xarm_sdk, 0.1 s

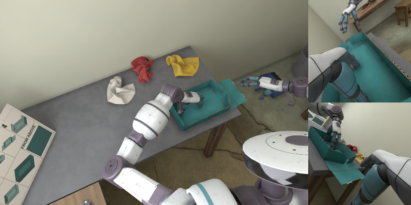R 666 -378 789, 33 35 -88, 61 63 48, 119, tips 21 -14 152, 29 130 153, 6 130 155. L 680 -8 761, 1 -2 -100, -15 99 -2, 107, tips 21 6 154, 30 -120 156, 6 -123 154. Base. Camera 47 354 2007, 51 -12 -85, -29 -96 -4
right.set_servo_cartesian([666.1, -377.5, 789.1, 151.2, -0.6, 135.9])
right.set_gripper_position(850)
right.move_thumb(21.3, -13.8, 151.8)
right.move_index(29.5, 130.1, 153.4)
right.move_middle(5.7, 130.5, 154.8)
left.set_servo_cartesian([680.4, -7.8, 760.8, -179.0, 0.6, -171.6])
left.set_gripper_position(768)
left.move_thumb(21.2, 6.5, 154.0)
left.move_index(29.7, -119.9, 155.6)
left.move_middle(6.0, -122.9, 153.5)
base.move(0.0, 0.0, 0.0)

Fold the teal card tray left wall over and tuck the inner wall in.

right.set_servo_cartesian([664.6, -381.7, 781.3, 150.1, -0.8, 136.7])
right.move_thumb(21.1, -13.5, 151.7)
right.move_index(29.6, 130.5, 152.9)
right.move_middle(5.7, 130.6, 154.9)
left.set_servo_cartesian([679.9, -6.4, 749.8, -179.9, 0.0, -171.6])
left.set_gripper_position(739)
left.move_thumb(21.5, 2.5, 154.9)
left.move_index(29.7, -119.7, 155.7)
left.move_middle(5.8, -121.5, 154.6)
base.move(0.0, -0.1, 0.0)
